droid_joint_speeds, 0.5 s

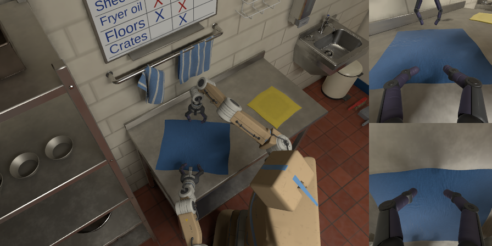R joints 121 12 123 56 74 43 23, 467 -489 936, 1 3 -100, -100 -2 -1, 56, tips 0 -36 146, 0 36 147. L joints 77 -1 -74 72 -41 0 157, 437 -199 937, 8 -88 -47, -100 -10 0, 50, tips 0 35 146, 0 -32 146. Torso joints 415. Camera 298 440 2299, 14 -55 -83, -98 -20 -3

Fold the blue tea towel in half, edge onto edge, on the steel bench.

[0.04, 0.08, 0.14, -0.06, -0.14, 0.18, -0.21, 0.55, 0.000, 0.000, 0.000, 0.000, 0.000, 0.000, 0.00, 0.00, 0.00, 0.00, 0.00, 0.00, 0.00, 0.55, 0.000, 0.000, 0.000, 0.000, 0.000, 0.000, -0.001]
